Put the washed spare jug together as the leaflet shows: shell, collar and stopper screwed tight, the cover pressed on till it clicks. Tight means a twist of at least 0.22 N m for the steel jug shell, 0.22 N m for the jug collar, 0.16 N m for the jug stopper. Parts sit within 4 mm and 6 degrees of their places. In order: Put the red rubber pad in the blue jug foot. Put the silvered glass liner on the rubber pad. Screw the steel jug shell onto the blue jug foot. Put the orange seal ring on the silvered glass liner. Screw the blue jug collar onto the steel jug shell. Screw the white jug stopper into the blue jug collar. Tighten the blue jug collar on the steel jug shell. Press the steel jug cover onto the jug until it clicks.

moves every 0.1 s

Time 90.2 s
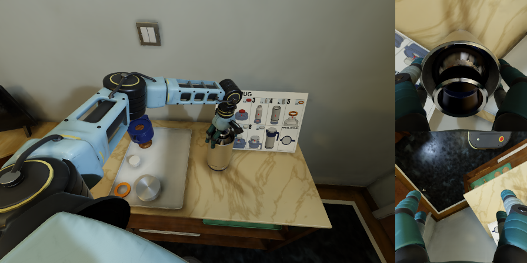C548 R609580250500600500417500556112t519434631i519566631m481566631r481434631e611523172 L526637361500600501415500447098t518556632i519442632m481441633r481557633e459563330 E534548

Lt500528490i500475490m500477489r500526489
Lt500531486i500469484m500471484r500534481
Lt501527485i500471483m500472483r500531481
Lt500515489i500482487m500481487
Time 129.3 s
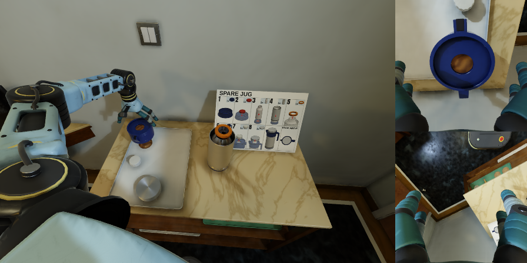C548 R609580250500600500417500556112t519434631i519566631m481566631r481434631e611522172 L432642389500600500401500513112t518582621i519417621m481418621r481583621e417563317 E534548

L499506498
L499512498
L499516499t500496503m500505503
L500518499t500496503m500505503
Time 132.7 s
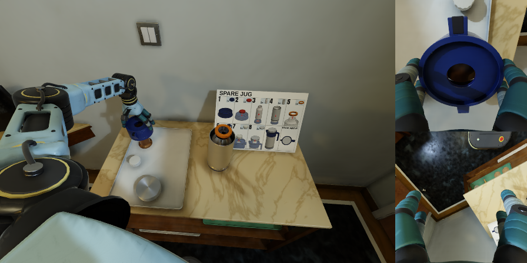C548 R609580250500600500417500556112t519434631i519566631m481566631r481434631e611522172 L432645389500600500401500513112t519564631i519435631m481436631r481566631e418564318 E534548

hold
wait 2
Lt499495502i500510503r500492502
hold
hold
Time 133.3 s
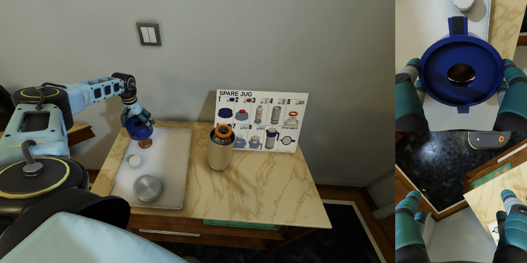C548 R609580250500600500417500556112t519434631i519566631m481566631r481434631e611522172 L432645389500600500401500513112t518564631i519435631m481436631r481566631e418564318 E534548

hold
hold
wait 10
L501494499
L501489499
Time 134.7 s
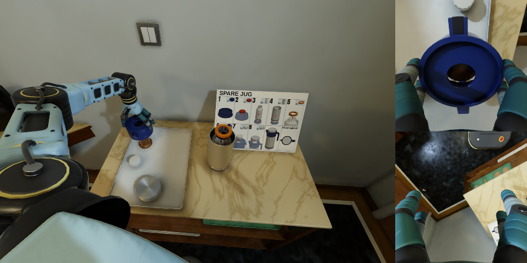C548 R609580250500600500417500556112t519434631i519566631m481566631r481434631e611522172 L432644389500600500401500513112t518565631i519435631m481436631r481565631e418564318 E534548

L500481499
L500475499
L500467499
L501461497
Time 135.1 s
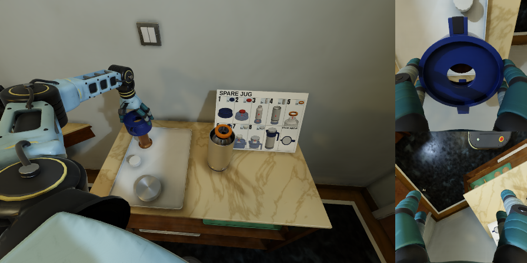C548 R609580250500600500417500556112t519434631i519566631m481566631r481434631e611522172 L432636389500600500401500513112t518565631i519435631m481436631r481565631e415562317 E534548

L505459496
L512461494
L522468492
L530475489500499500500
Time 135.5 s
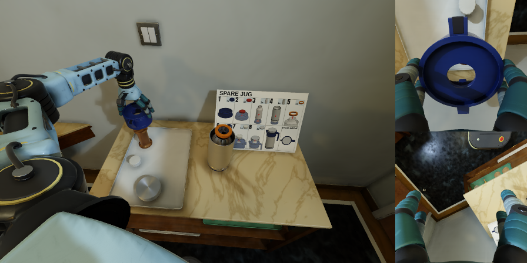C548 R609580250500600500417500556112t519434631i519566631m481566631r481434631e612522172 L436624387500600500401500513112t518565631i519435631m481436631r481565631e413558315 E534548

L537482488e502495503
L540485487500498500500e505496505
L541486487e507496506
L541487488499498499500
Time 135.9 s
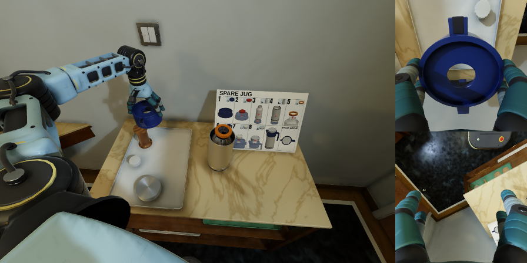C548 R609580250500600500417500556112t519434631i519566631m481566631r481434631e611522172 L449619383500600501401500511112t518565631i519435631m481436631r481565631e413557316 E534548

L541487488499498499500
L541488487500498499500
L541488487500498500500
L540488486500498500500
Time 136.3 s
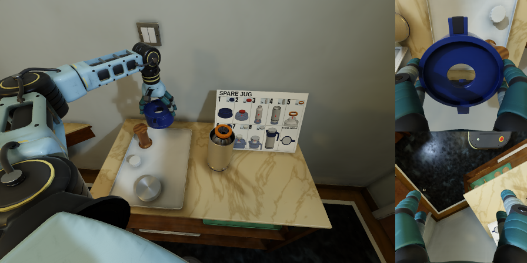C548 R609580250500600500417500556112t519434631i519566631m481566631r481434631e611522172 L463615380500600500400500508112t518565631i519435631m481436631r481565631e417557318 E534548

L540487487500498500500
L541487487500498499500
L541487487500498499500t500494502i500511503r500493502
L541488487
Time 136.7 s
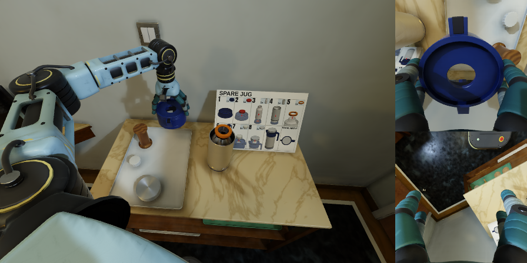C548 R609580250500600500417500556112t519434631i519566631m481566631r481434631e611522172 L477611376500600500400500506112t518565631i519436631m481436631r481565631e422557321 E534548

L540489486500498500500
L540489485
L540489486500498500500e525496512
L540488487
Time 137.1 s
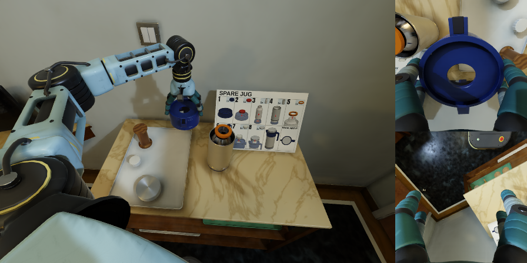C548 R609580250500600500417500556112t519434631i519566631m481566631r481434631e611522172 L491608372500600500400500503112t518565631i519436631m481436631r481565631e429556325 E534548

L540488487500498499500
L539489487500498499500
L540492487500498500500
L540494487500498500500
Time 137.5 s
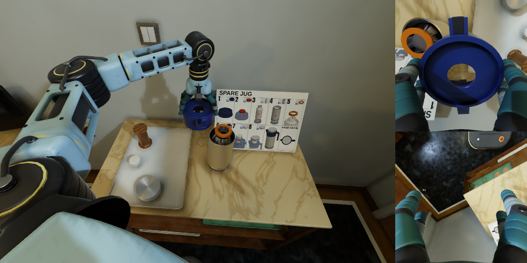C548 R609579250500600500417500556112t519434631i519566631m481566631r481434631e611522172 L504604368500600500400500501112t518565631i519436631m481436631r481565631e437555328 E534548

L541496486500498500500
L541498486500498499500
L541500486
L539503487
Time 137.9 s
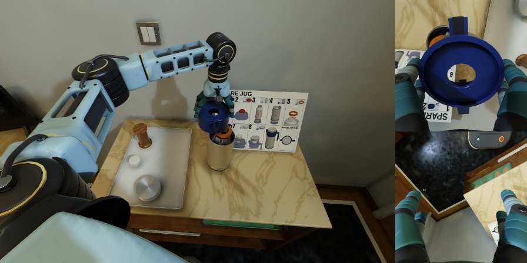C548 R609579250500600500417500556112t519434631i519566631m481566631r481434631e611522172 L518604364500600500400500499112t518565631i519436631m481436631r481565631e448555331 E534548

L533513489
L525523491
L514530494
L505530496
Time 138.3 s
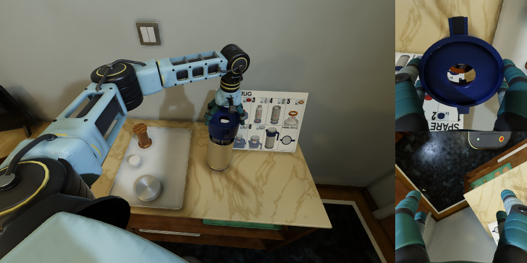C548 R609579250500600500417500556112t519434631i519566631m481566631r481434631e611522172 L527612361500600500400500499112t518565631i519436631m481436632r481565631e456558331 E534548

L500525498
L499518498
L499511499
L499505499
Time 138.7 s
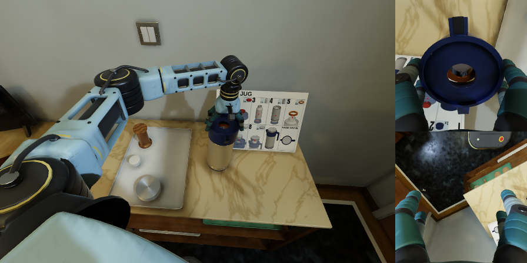C548 R609579249500600500417500556112t519434631i519566631m481566631r481434631e611522172 L527618361500600500400500499112t518565631i519436631m481436632r481565631e457561331 E534548

L499501499
hold
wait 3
L498499499
L497499499
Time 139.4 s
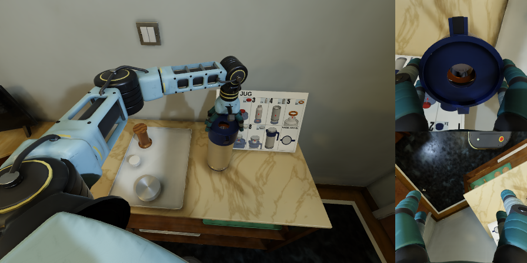C548 R609579249500600500417500556112t519434631i519566631m481566631r481434631e611522172 L527618361500600500400500499112t518565631i519436631m481436632r481565631e456561331 E534548

hold
hold
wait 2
L500500500
L500501500
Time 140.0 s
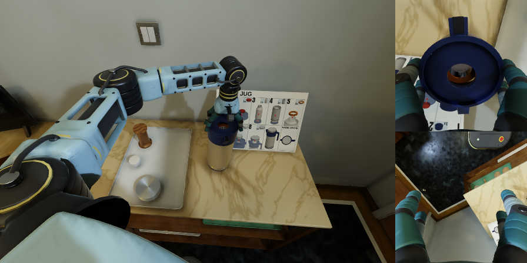C548 R609579250500600500417500556112t519434631i519566631m481566631r481434631e611522172 L526618361500600500400500499112t518565631i519436631m481436632r481565631e456561331 E534548

L500503500
L500505499
L500506498
L499506498
